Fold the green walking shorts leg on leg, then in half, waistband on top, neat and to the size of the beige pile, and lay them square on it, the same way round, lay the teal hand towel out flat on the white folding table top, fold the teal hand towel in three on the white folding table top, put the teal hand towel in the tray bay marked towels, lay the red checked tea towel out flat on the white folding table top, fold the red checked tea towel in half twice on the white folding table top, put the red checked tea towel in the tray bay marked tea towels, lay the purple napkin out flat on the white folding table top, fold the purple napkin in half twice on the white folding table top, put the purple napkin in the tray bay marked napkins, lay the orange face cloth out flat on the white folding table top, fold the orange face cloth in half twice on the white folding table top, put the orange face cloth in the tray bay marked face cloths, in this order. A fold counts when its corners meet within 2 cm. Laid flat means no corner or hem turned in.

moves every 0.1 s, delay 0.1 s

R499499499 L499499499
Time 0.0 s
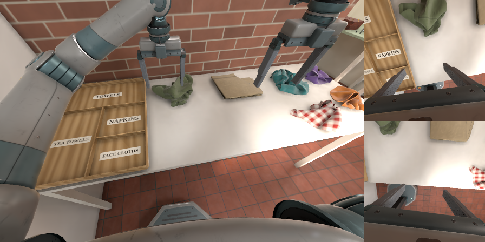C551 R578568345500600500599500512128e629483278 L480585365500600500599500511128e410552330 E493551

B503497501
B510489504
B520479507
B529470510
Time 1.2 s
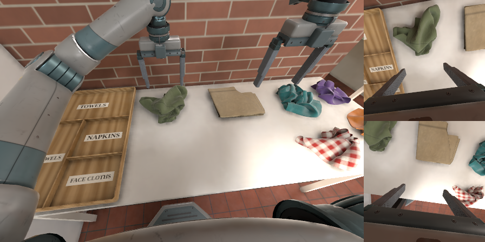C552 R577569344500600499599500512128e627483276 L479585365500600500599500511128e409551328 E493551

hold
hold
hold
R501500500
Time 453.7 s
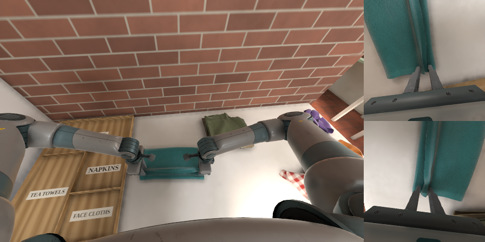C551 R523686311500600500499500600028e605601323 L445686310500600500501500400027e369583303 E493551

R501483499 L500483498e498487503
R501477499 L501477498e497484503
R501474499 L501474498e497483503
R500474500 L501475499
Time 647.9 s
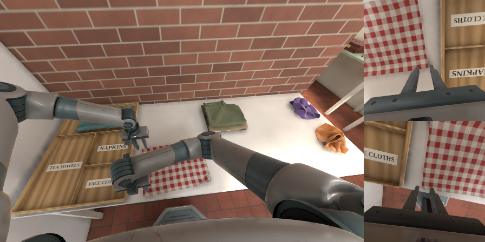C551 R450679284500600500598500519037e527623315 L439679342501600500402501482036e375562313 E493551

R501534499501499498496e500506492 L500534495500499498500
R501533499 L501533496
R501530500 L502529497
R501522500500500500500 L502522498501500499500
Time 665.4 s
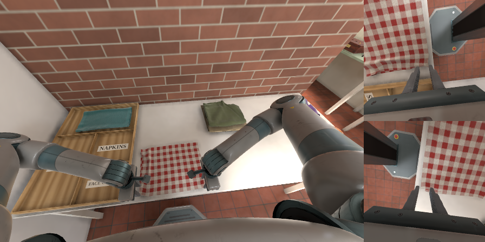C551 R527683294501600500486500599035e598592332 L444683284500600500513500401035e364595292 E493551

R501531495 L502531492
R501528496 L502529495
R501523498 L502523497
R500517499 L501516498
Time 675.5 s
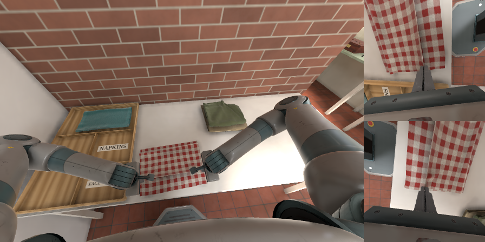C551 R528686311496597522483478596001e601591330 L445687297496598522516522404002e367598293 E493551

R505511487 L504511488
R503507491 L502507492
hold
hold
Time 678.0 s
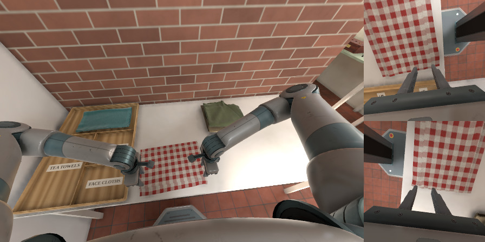C551 R526679308500600500491500600047e600580335 L447679299500600500509500400048e366585300 E493551

R480498490500522500500 L510496534500522500500
R479498490500523500509 L511497535500523500509
R479499490500523500500 L512498534500523500500
R479499491500523500508 L512498533500524500509e519482522
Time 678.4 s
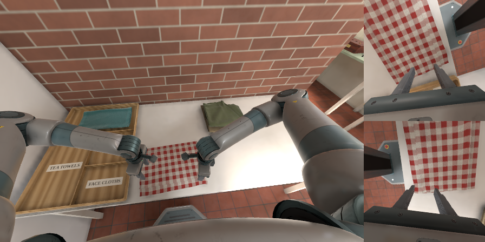C551 R521679306500600500512500599065e596585335 L450678308500600500488500401065e370581304 E493551

R480499491500524500500 L513498532501524500500e520483521
R481498491500524500509 L514498532501524500508
R480498492500524500500 L515498531501524500500
R479499492500524500508 L515498530500523500509
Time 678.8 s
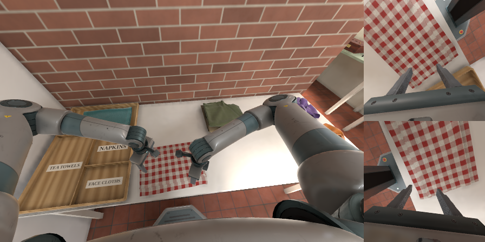C551 R515678303500600500537500593082e591591335 L453677319500600500463500407082e376576311 E493551

R478499492500524500500 L515498529500523500500
R478500493501523500507e480516499 L515497529500523500506
R478501493501523500500 L515498528500524500500
R477502494501523500506 L516500528501524500506
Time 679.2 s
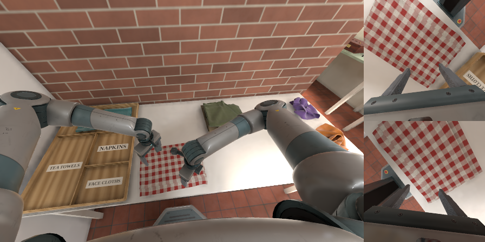C551 R508678301501600500560500580097e585597334 L458677328500600500440499420097e382573316 E493551

R477504495500524501500 L518503528501524500500
R476505496500524501506 L520505527501524499506
R476507496500524501500 L522507526500524499500
R476508496500524500506 L522509525500523500507
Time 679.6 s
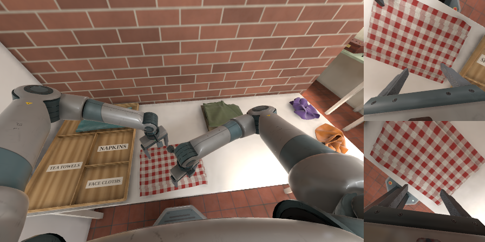C551 R501680300500600500578500562109e579603333 L464678337500600500422500438109e390571321 E493551

R477509495500524500500 L522510524501523500500
R477510495500523500506e480520492 L522511524501523500506
R478512495501523500500e481520491 L522512523501524500500e531505511
R478513495501523500504 L523513523500523500503e532506510
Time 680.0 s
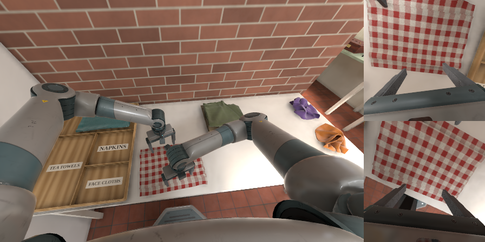C551 R493683299501600499592500540121e572610330 L470682345500600500408500460122e398572324 E493551

R481511496501520500500 L521512519500520500500
R485508497500516501500 L518510515500516500500
R490505498500510501500 L511506509501510500500
hold
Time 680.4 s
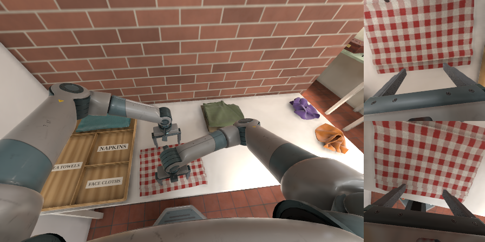C551 R487686298500600500598500520125e567616326 L477686351500600499402499480125e408574327 E493551

hold
hold
hold
hold
R501504499 L500504499
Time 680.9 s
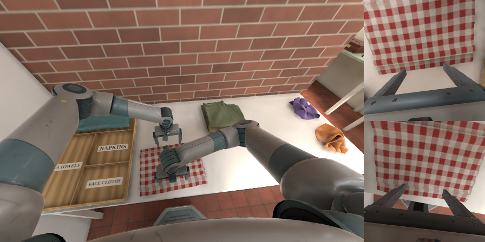C551 R486687298500600500599500517125e566617326 L477686352500600500401500483125e409574328 E493551

R501509499 L500510499
R501516500 L500518500
R500520501 L500522500
R500520501 L500521500
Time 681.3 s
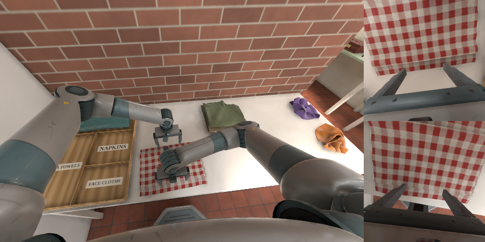C551 R486690298500600500598500517125e566618325 L477690352500600500401500483125e410576327 E493551

R500516500 L500517500
R500510500
L500505499
hold
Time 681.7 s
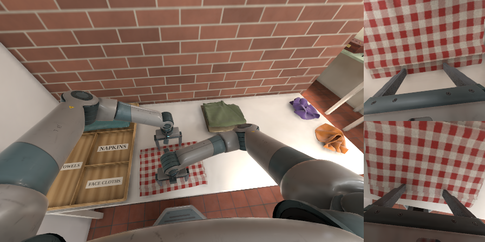C551 R486695298500600500598500517125e567620323 L477695352500600500401500483125e411581327 E493551

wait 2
R501501497
R501501495
R502500493
R502500490
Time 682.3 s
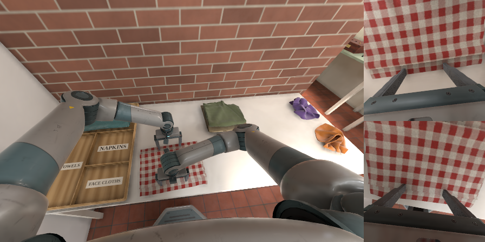C551 R486695298500600500598500517125e567620323 L477695352500600500401500483125e411581327 E493551

R503500488
R504499487
R504499487
R504499488e501501500
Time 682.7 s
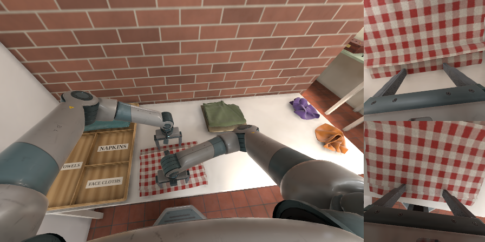C551 R487695296500600500598500517125e567621322 L477695352500600500401500483125e411581327 E493551

R504499490
R503500493
R502500495
hold
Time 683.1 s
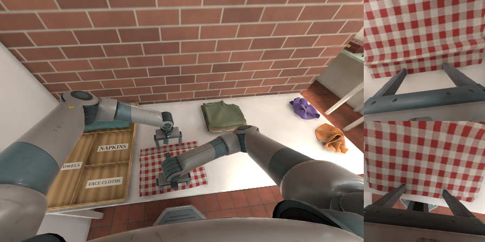C551 R488694293500600500598500517125e567622322 L477695352500600500401500483125e411581327 E493551

hold
hold
hold
R500500497
R501500496
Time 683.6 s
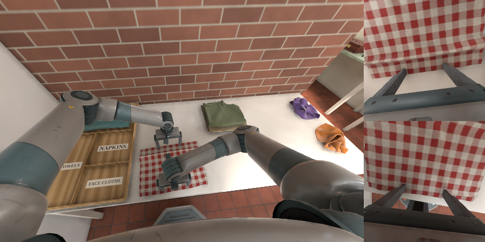C551 R488694292500600500598500517125e567622322 L477695352500600500401500483125e411581327 E493551

R501500494
R502500492
R502500492
R502500493
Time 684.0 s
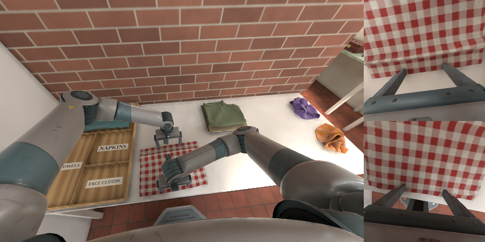C551 R489694290500600500598500517125e567622321 L477695352500600500401500483125e411581327 E493551

hold
R501500497
hold
hold
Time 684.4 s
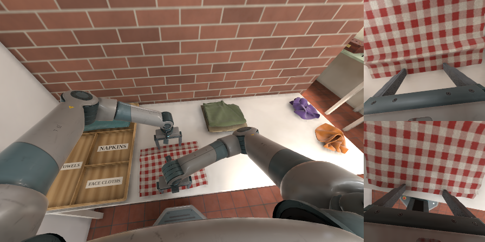C551 R489694289500600500598500517125e567623321 L477695352500600500401500483125e411581327 E493551

hold
R500494500
R499489502
R497488510
R495490518
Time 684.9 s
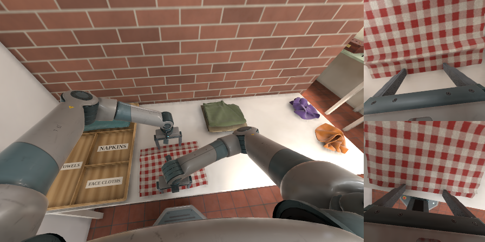C551 R489693290500600500598500517125e567623321 L477695352500600500401500483125e411581327 E493551

R493494529
R491498535e498485512
R493506528e498490508
R496512516
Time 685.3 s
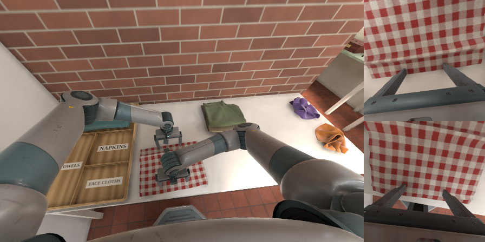C551 R487691298500600500598500517125e567619324 L477695352500600500401500483125e411581327 E493551

R499512504
R502508498
R503503493
R504501490
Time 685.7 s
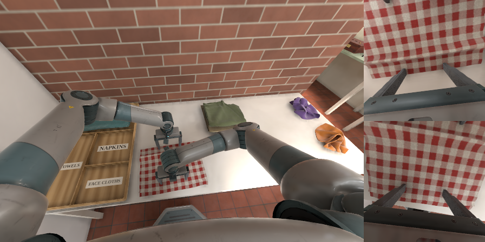C551 R486694300500600500598500517125e567619324 L477695352500600500401500483125e411580327 E493551

R504500489
R504500490
hold
hold
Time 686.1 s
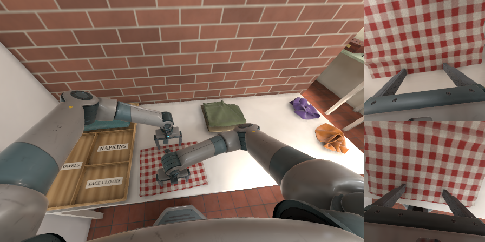C551 R487695298500600500598500517125e568620323 L477695352500600500401500483125e411580327 E493551

hold
hold
R500495498 L500496500
R500490497500499500490 L500492500500499500490
R500489495500499500490 L500489499500499500490
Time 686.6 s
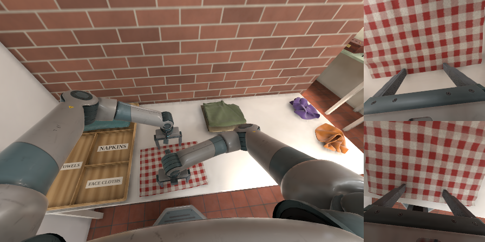C551 R488694297500600500598500518121e568620323 L477694352500600500401500483125e411580327 E493551

R500490490500499500460 L499489498500499500490
R501493482500500500460 L499493496500500500460e499494501
R501496476500500500465 L498497495500500500460
R502501479 L499501496500500500460
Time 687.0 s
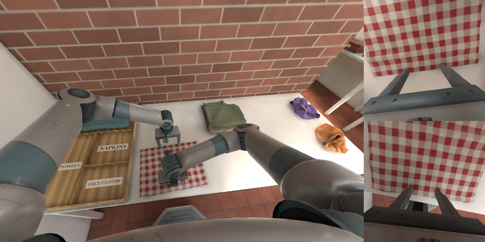C551 R488691292500600500598500518066e567621323 L477692352500600500402500482076e410578327 E493551

R501506486 L499505497500500500490
R501510493 L499509498
R501511496 L499511499
R501509498 L500509499
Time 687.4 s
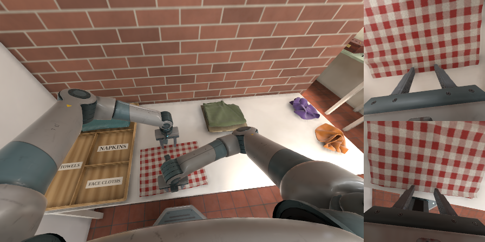C551 R488693289500600500598500518066e566623321 L477694351500600500402500482066e410579327 E493551

Re499499501
R500502499
hold
hold
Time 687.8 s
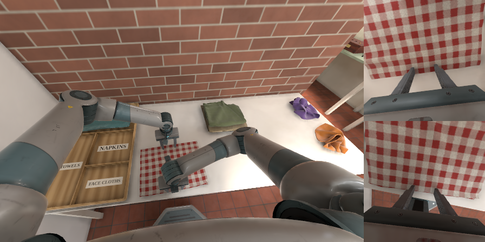C551 R488695289500600500598500518066e566623321 L477695352500600500402500482066e411580327 E493551

R500501499500500500492 L500503499500500500491
hold
hold
hold
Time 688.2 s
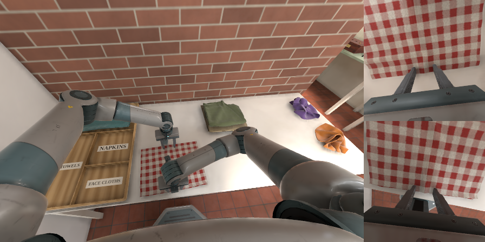C551 R488694289500600500598500518058e566623321 L477695352500600500402500482058e411580327 E493551

R500502499500500500492 L500503499501500500492
hold
R501501500500500500491 L500503499500500500492
hold
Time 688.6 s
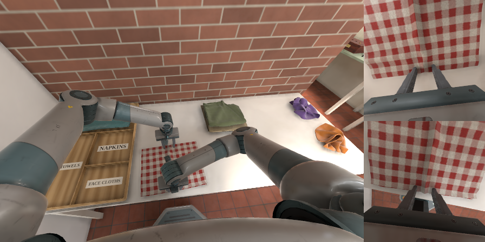C551 R488694289500600500598500518042e566623321 L477695352500600500402500482042e411580327 E493551

R501501500500500500492 L499503499500500500491
hold
R500502499500500500492 L499503499500500500492
hold
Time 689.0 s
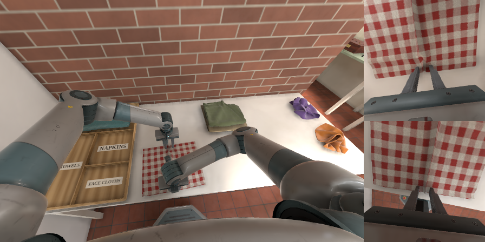C551 R488694289500600500598500518026e566623321 L477695352500600500402500482026e411580327 E493551

hold
hold
R500501499500500499490 L499503499501500500490
hold
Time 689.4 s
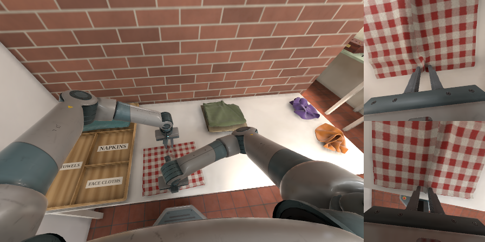C551 R488694289500600500598500518017e566623321 L477695352500600500402500482017e410580327 E493551

hold
hold
hold
R501502500499500500493 L499503499500500500491
hold
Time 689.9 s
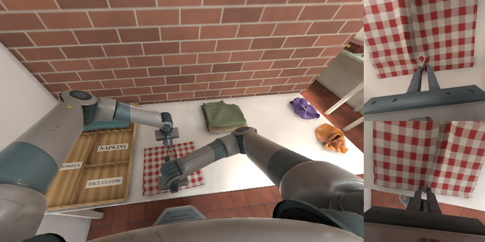C551 R488694289500600500598500518009e566623321 L477695352500600500402500482007e410580327 E493551

R501502500500500500497
R501502500500500500500
L499503499500500500495
hold
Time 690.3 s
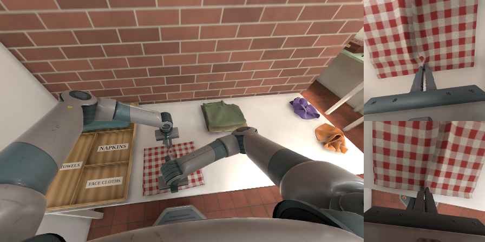C551 R488694289500600500598500518004e566623321 L477695352501600500402501482007e410580327 E493551

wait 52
R500500499 L499502499
R500499500 L499500499
R499496500500500500495 L499497500
R499492500 L500493500
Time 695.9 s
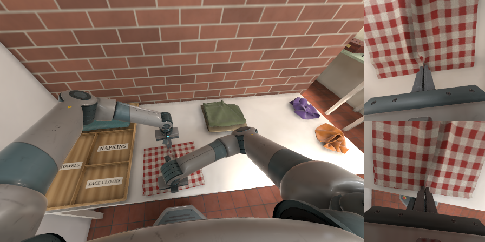C551 R488694289500600500598500518004e566623321 L477695351501600500402501482003e410580327 E493551

R499486500 L500487500
R500480499 L501481500
R501474499 L501475499
R501471499 L501471499
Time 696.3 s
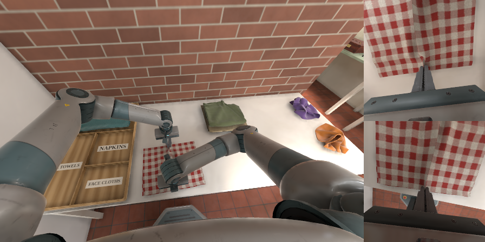C551 R488690289500600500598500518003e566622322 L477691351501600500402501482003e409578327 E493551

R501472499 L501470499e497479504
R501476499e495488509 L500474499
R500483500 L500482499
R500490500
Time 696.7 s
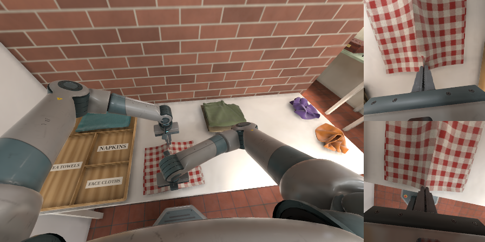C551 R488681289500600500598500518003e565618325 L477682352501600500402501482003e408571328 E493551

L500495499
hold
hold
hold
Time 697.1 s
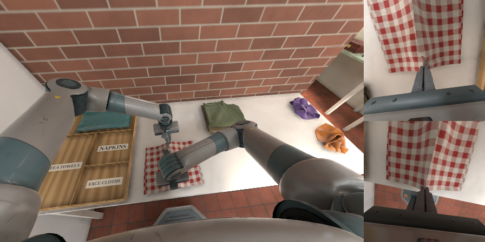C551 R488680289500600500598500518003e564618325 L477681352501600500402501482003e408570328 E493551

R501491499 L500491498
R501482498 L501481498
R500471498 L501471498
R500463498e489477517 L501464498
R500460499e486467523 L501461498
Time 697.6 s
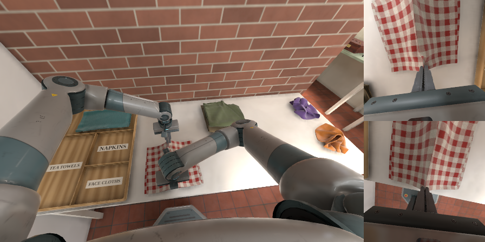C551 R488676289500600500598500518003e564616326 L477677351501600500402501482003e407567328 E493551

R499459499e485463524 L500459498
R496459498e481457525 L497460497
R492459497e477457523 L493460497
R485462496e471458521 L485463496
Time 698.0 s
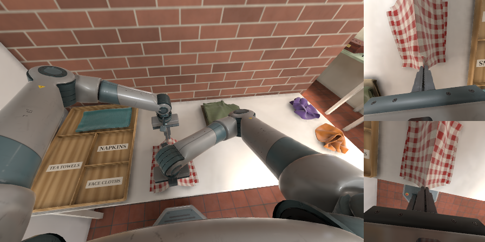C551 R488664289500600500598500518003e559606333 L477664351501600500402501482003e404559328 E493551

R480466494e466456519 L479466495
R476472494e465463513 L474472494
R475479494e468473508 L472477493
R472484494 L470482493
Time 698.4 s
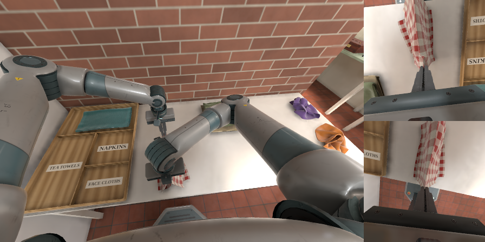C551 R482653288500600500598500518003e548593339 L472654350501600500402501482003e397551326 E493551

R471488493 L470484493
R473491494 L473489494
R478495495 L478493495
R486497497 L486497496
